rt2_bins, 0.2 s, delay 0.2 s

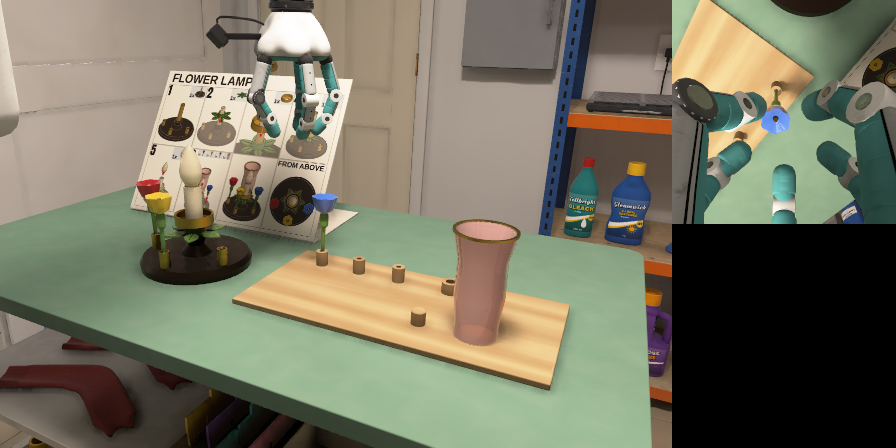R 675 13 219, 1 0 -100, 92 -39 0, 49, tips 0 -33 146, 31 -10 147, 19 27 146, -19 26 147, -31 -10 147. Base. Camera -17 -339 338, 87 36 -33, 38 -92 1

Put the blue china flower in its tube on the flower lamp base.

0 131 119 104 127 128 150 176 128 128 128 128 128 128 128 128 128 128 128 128 128 128 128 128 128 128
